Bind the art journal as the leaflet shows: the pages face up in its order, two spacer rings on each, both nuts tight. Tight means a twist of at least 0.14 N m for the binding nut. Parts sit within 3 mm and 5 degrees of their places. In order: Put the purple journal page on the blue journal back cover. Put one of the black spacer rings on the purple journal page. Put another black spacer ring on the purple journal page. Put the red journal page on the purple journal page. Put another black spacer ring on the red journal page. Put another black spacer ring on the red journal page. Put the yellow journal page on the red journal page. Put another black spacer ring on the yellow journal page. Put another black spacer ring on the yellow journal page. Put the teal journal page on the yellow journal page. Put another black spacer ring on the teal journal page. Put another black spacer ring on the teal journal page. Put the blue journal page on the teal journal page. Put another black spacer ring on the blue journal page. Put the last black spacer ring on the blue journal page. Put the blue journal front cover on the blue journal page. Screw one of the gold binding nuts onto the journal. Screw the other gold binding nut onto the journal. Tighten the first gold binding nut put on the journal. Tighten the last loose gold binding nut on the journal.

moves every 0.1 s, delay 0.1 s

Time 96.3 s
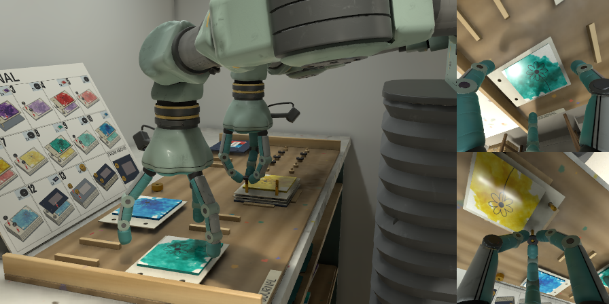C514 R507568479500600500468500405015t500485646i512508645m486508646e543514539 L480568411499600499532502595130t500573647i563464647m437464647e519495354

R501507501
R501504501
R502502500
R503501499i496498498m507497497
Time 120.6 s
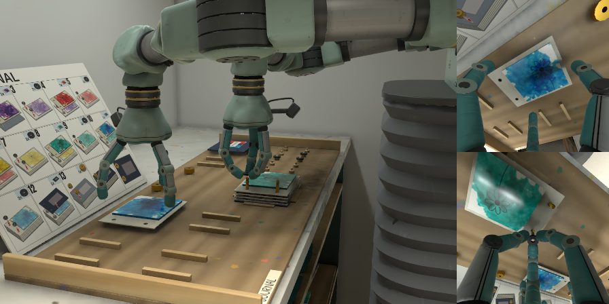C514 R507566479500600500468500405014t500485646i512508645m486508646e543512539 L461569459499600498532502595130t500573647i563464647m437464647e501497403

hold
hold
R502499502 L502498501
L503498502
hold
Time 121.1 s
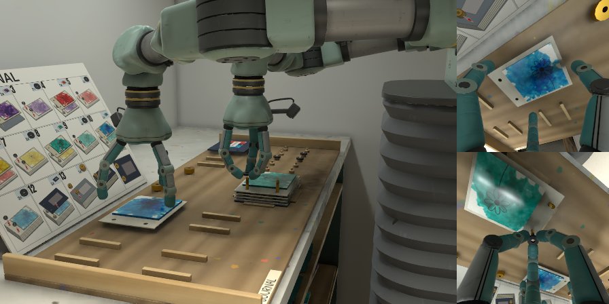C514 R507566479500600500468500405014t500485646i512508645m486508646e543512539 L461569459499600498532502595130t500573647i563464647m437464647e501497403

L502498501
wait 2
R502501500m507497497
R502502500
R502503501
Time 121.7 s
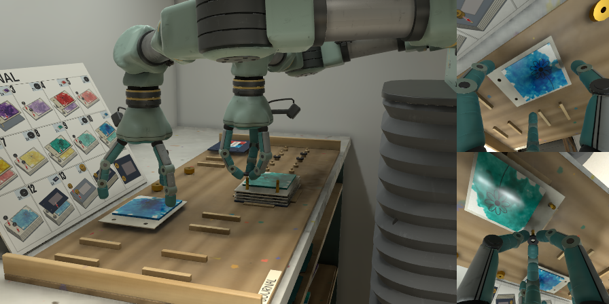C514 R508567479500600500468500405014t500485646i512508645m486508646e543513539 L461569460499600498532502595130t500573647i563464647m437464647e501497403

R501502501
hold
R502500500
hold
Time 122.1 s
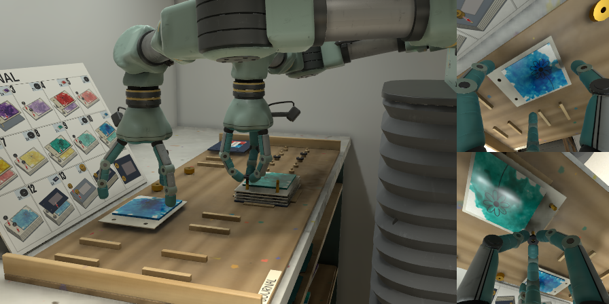C514 R508567479500600500468500405014t500485646i512508645m486508646e543513539 L461569460499600498532502595130t500573647i563464647m437464647e501497403

R502500500
hold
hold
hold
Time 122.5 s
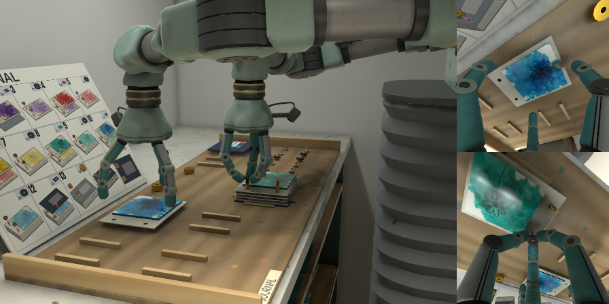C514 R508568479500600500468500405014t500485646i512508645m486508646e543514539 L461569460499600498532502595130t500573647i563464647m437464647e501497403

hold
R501503500
R501507501
R501507501t499503499i495498498m507496496
R500504501
R501502500
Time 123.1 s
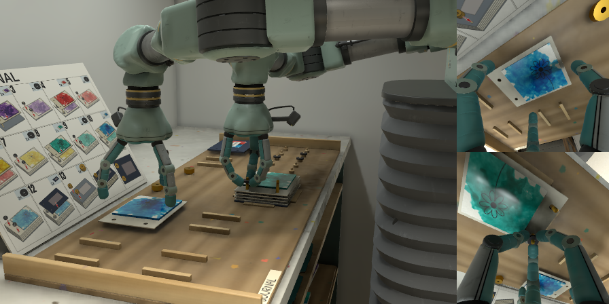C514 R508570479500600500468500405014t500485646i513508645m487508646e544515539 L461569460499600498532502595130t500573647i563464647m437464647e501497403

R502501499
R503500500
R502499502
R501499501
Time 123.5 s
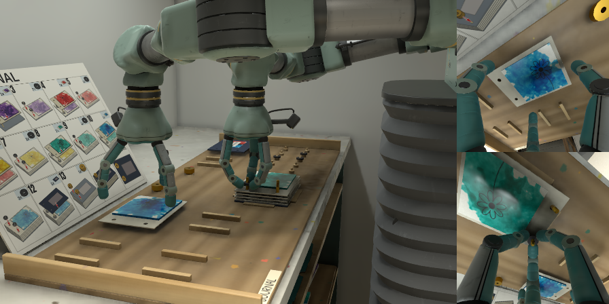C514 R508571479500600500468500405014t500485646i513508645m487508646e544516539 L461569460499600498532502595130t500573647i563464647m437464647e501497403

Rt500502499i497499499m504498499
hold
Ri496499499m505497498
Rm506497497
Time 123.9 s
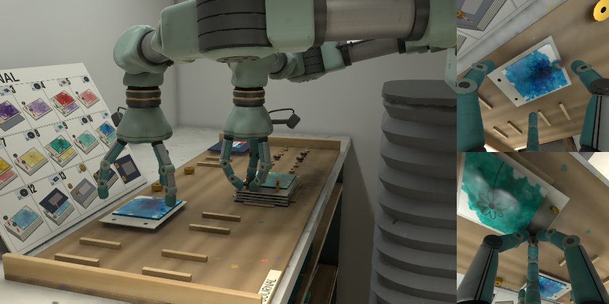C514 R508571479500600500468500405015t500485646i513508646m486508646e544516539 L461569460499600498532502595130t500573647i563464647m437464647e501497403

hold
R502498500i495499498
hold
hold
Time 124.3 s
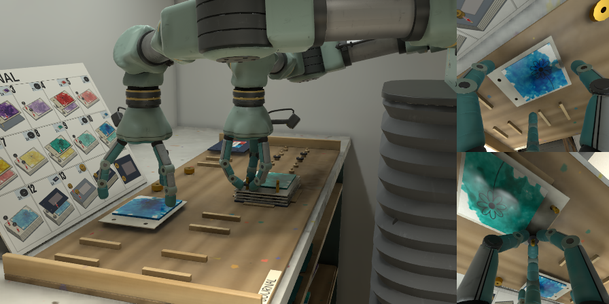C514 R508571479500600500468500405015t500485646i513508646m487508646e544516539 L461569460499600498532502595130t500573647i563464647m437464647e501497403

Ri496499498
Rt500501500i498499499m503499499
Rt500501500i499500500m501500500
Rt500499500i501501500m499501500
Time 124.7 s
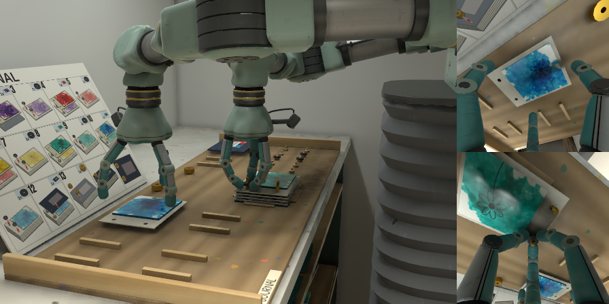C514 R508571479500600500468500405015t500485646i513508646m486508646e544516539 L461569460499600498532502595130t500573647i563464647m437464647e501497403

Rt500497500i503502500m498501500
Rt500496500i504502500m497502500
Rt500492500i507504500m494503500
Rt500486500i509505500m491505500
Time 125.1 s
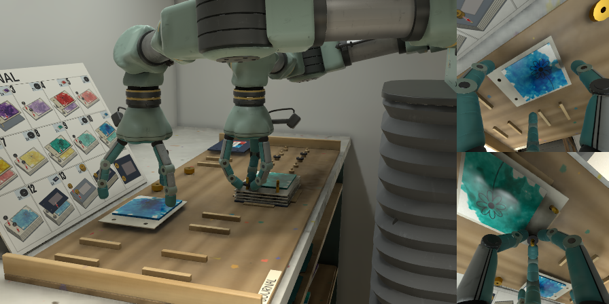C514 R508571478500600500468500405021t500482646i516510646m483510646e544516539 L461569460499600498532502595130t500573647i563464647m437464647e501497403

Rt500485500i508504500
Rt500488501
Rt500497501
hold
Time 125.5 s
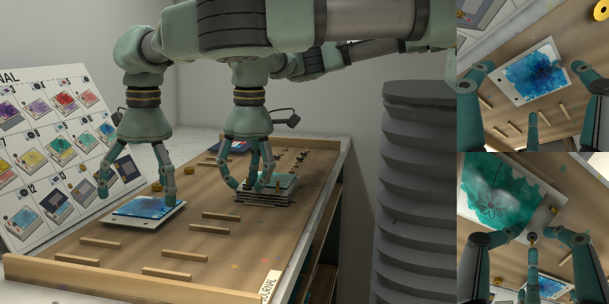C514 R508571478500600500468500405043t500468646i524514646m476514646e544515539 L461569460499600498532502595130t500573647i563464647m437464647e501497403

R501499501t500502500
R501495501t500502500
R502487501t500502500
R505479508t500502500
R512475521
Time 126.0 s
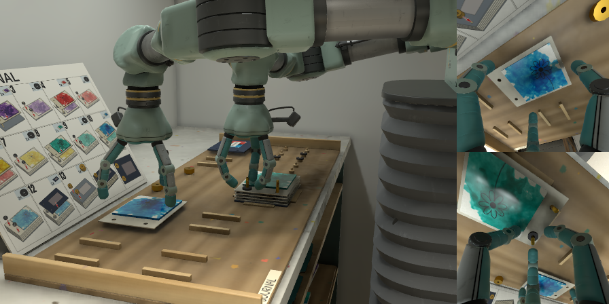C514 R508568479500600500468500405042t500470646i525514646m475514646e543513540 L461569460499600498532502595130t500573647i563464647m437464647e501497403

R518477536
R524486548
R527494555
R529498557
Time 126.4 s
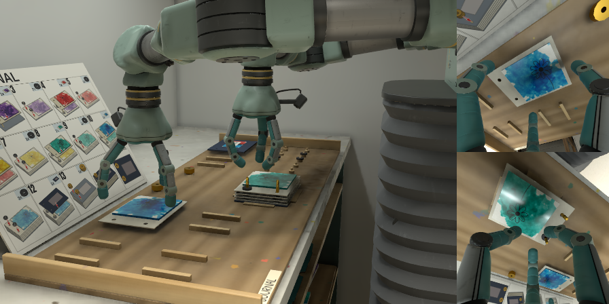C514 R514562492500600500468500405042t500471646i525514646m475514646e550510555 L461569460499600498532502595130t500573647i563464647m437464647e501497403

R529498557e535503549
R528498556
R528499556
R527499555
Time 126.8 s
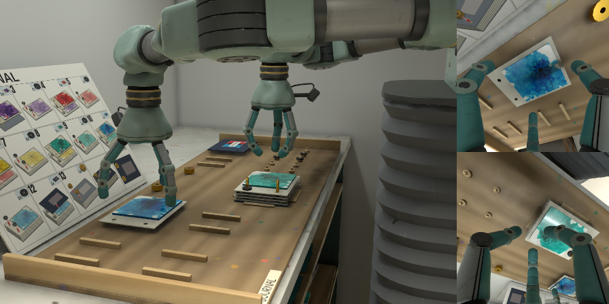C514 R524561512500600500468500405042t500471646i525514646m475514646e564510573 L461569460499600498532502595130t500573647i563464647m437464647e501497403

R528499555
R528499555
R528499556
R528499556
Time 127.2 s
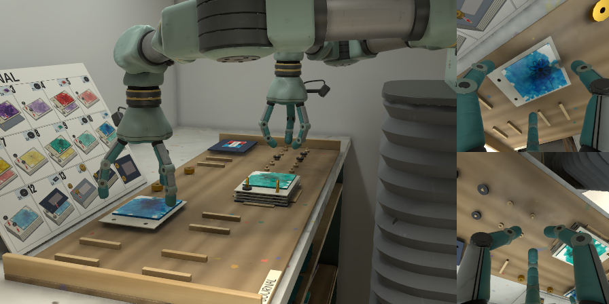C514 R534562533500600500468500405042t500471646i525514646m475514646e582509588 L461569460499600498532502595130t500573647i563464647m437464647e501497403

R526503553
R524512546
R518520535
R510523520
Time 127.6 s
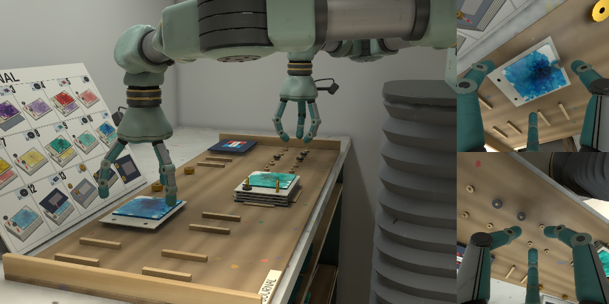C514 R543564551500600500468500405042t500471646i525514646m475514646e600508596 L461568460499600498532502595130t500573647i563464647m437464647e501497403

R504519508
hold
hold
hold
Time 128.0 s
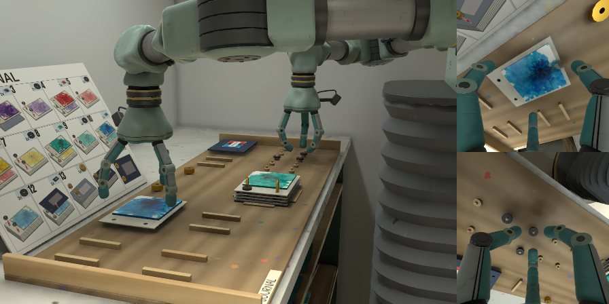C514 R545571555500600500468500405042t500471646i525514646m475514646e602510596 L461569460499600498532502595130t500573647i563464647m437464647e501497403

hold
R501499499
hold
R500499498
hold
R500499498
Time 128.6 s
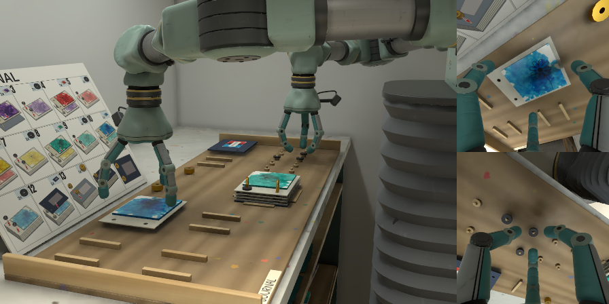C514 R545571555500600500468500405042t500471646i525514646m475514646e602510596 L461569460499600498532502595130t500573647i563464647m437464647e501497403

hold
hold
R501506499
R501512499
R501517499
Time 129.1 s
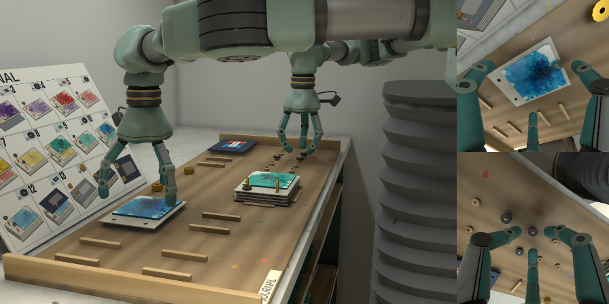C514 R545572555500600500468500405042t500471646i525514646m475514646e602512596 L461568460499600498532502595130t500573647i563464647m437464647e501497403

R501515499
R501510499
hold
hold
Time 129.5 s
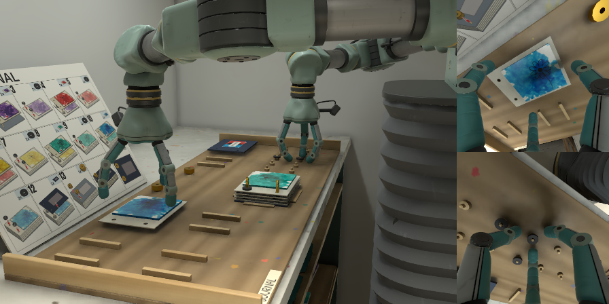C514 R545577555500600500468500405042t500471646i525514646m475514646e602514595 L461569460499600498532502595130t500573647i563464647m437464647e501497403

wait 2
Rt500504500i497498500m504498500
Rt500511500i491494500m510494500
Rt500511500i491494500
Rt500511500i490494500m510494500
